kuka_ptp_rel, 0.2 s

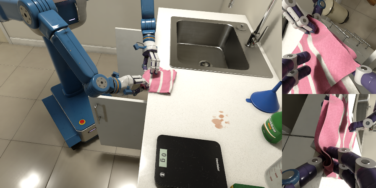R joints 112 -15 59 83 -61 -122, 676 115 925, 10 88 -47, 5 46 89, 0, tips 0 -7 146, 12 4 148, -12 4 147. L joints 139 24 117 119 -31 -150, 619 197 918, 67 -47 -57, -65 0 -76, 54, tips 0 36 145, 12 -35 146, -12 -35 147. Torso joints 671. Camera 1103 -272 1526, -50 43 -75, 62 78 4

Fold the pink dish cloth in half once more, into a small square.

R: PTP_REL {A1 -0.09, A2 0.03, A3 -0.14, A4 -0.07, A5 0.00, A6 0.08}
L: PTP_REL {A1 1.41, A2 -0.49, A3 1.27, A4 0.88, A5 0.26, A6 -0.21}
L: GRIP(54.0)
